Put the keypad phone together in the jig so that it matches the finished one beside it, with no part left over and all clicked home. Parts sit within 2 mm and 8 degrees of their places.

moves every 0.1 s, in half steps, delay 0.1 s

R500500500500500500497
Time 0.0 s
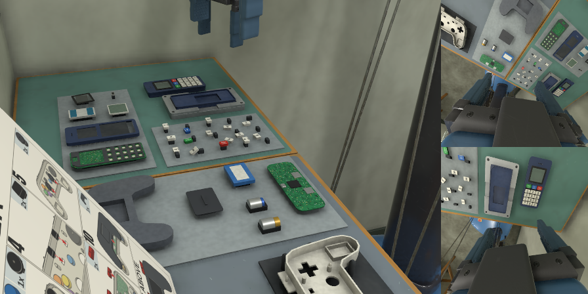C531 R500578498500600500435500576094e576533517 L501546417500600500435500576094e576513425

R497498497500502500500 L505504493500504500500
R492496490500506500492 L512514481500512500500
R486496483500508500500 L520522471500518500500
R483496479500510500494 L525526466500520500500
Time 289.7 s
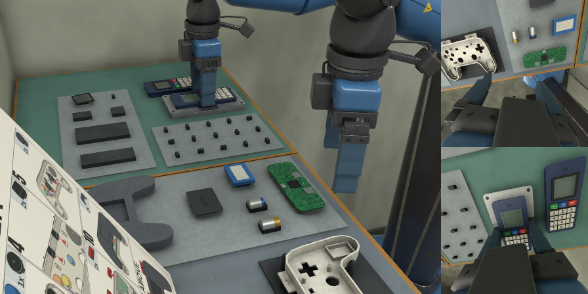C531 R492603481500600500469500595060e564551514 L540582384500600500508500600094e607546419

hold
R498500500
R500500500
hold
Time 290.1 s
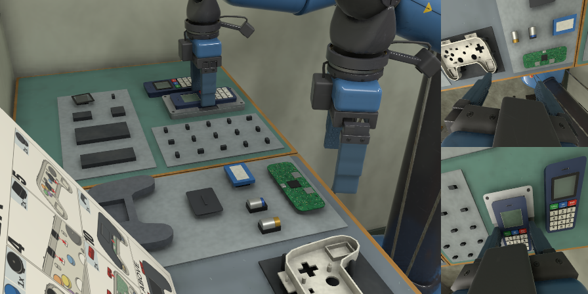C531 R491603480500600500469500595060e564551514 L539582384500600500508500600094e608546418

hold
hold
hold
R500502500500500500514
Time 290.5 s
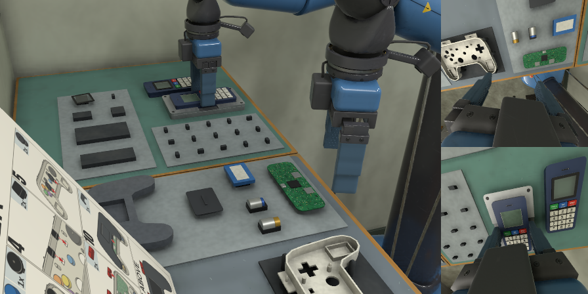C531 R491603480500600500469500595060e564551514 L539582384500600500508500600094e607546418

R502500500500500500507
hold
R500500500
hold
hold
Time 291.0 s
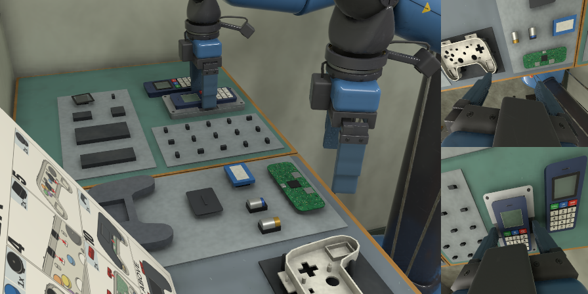C531 R492603480500600500469500595067e564551514 L539582384500600500508500600094e607546418

hold
hold
R498484500
R492470500
R469476501500498498500
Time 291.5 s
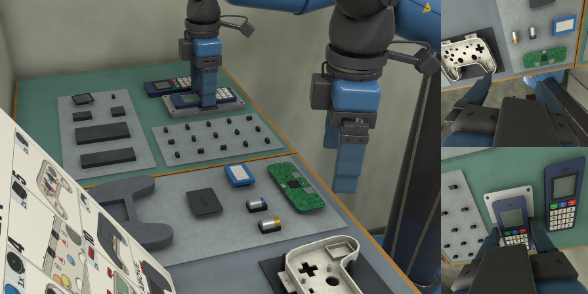C531 R491601481500600500469500595067e563551514 L539582384500600500508500600094e608546418

R445488502500496498496
R433494500500496500500
R431498501500494500492
R431500503500494500500
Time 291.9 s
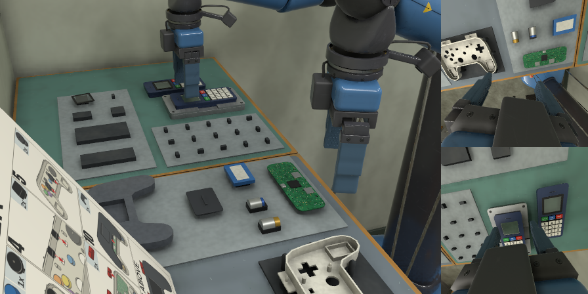C531 R479598481501600500466500594059e551550509 L539582384500600500508500600094e608546418

R431498503500494502496
R433498500500494502500
R433500500500494500497
R431500501500494500500
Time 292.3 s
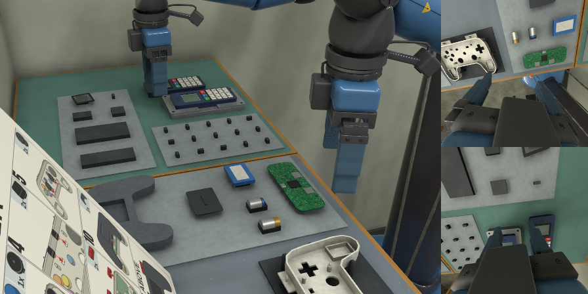C531 R463598481501600500461500592052e537546505 L539582384500600500508500600094e607546419

R429498501500494502500
R429498501500494502500
R433498500500494500500
R433498500500494500500
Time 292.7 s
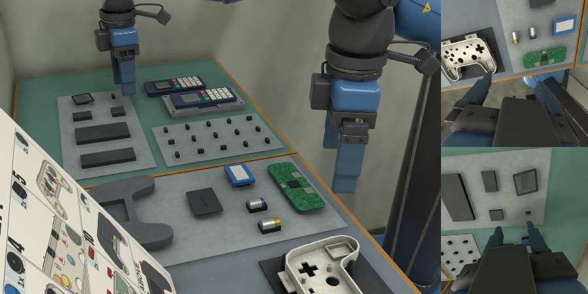C531 R448598481501600500457500590052e522540502 L539582384500600500508500600094e608546419

R431500501500494502500
R432502499500496502500
R438506499500496502500
R461518500
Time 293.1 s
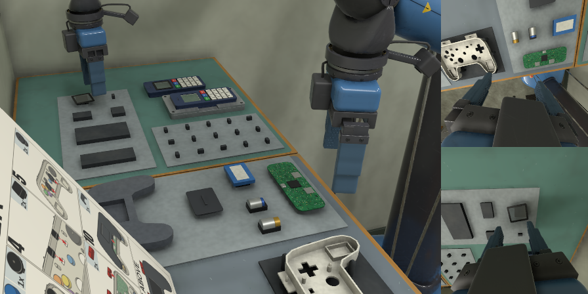C531 R432599481501600500454500589052e507530500 L539582384500600500508500600094e608546419

R488526501
R500518500
hold
hold
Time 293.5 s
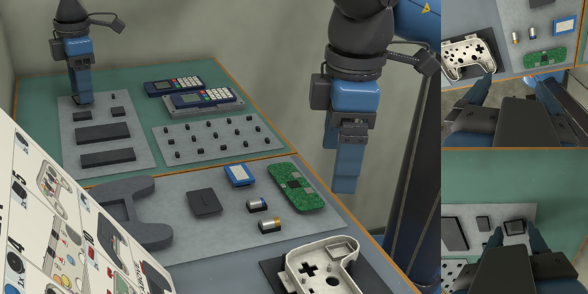C531 R429603481500600501453500588052e505527499 L539582384500600500508500600094e607546419

hold
hold
hold
R500502500
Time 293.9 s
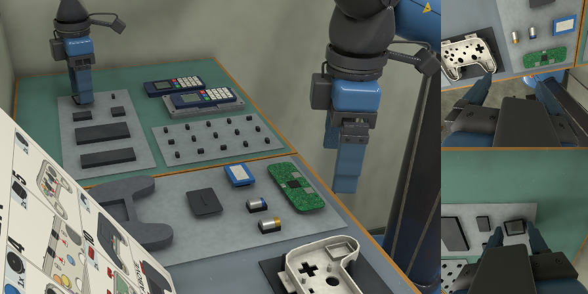C531 R429603481500600500453500588052e505527499 L539582384500600500508500600094e608546418

R500504500
R500504500
R500504500
hold
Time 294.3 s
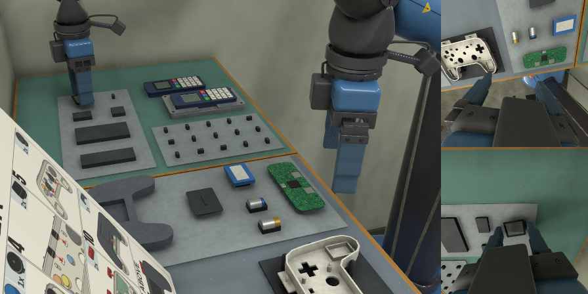C531 R429604481500600500453500588052e505527499 L539582384500600500508500600094e608546418

hold
R500500500
hold
hold
R500498500500500500497
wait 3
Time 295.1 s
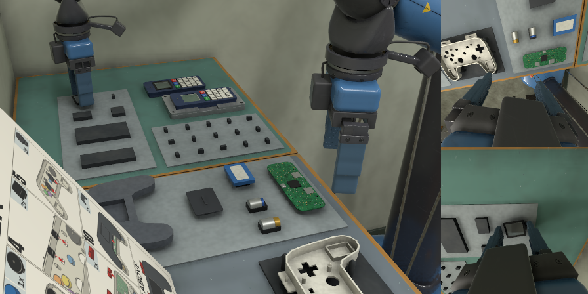C531 R429604481500600500453500588052e505527499 L539582384500600500508500600094e607546419

hold
R500500500500500500497
hold
R500500500500500500497
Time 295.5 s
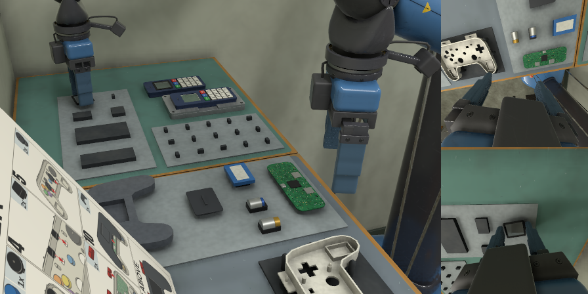C531 R429605481500600501453500588046e504527499 L539582384500600500508500600094e607546419

hold
R500498502500500500497
hold
R500500500500500500497
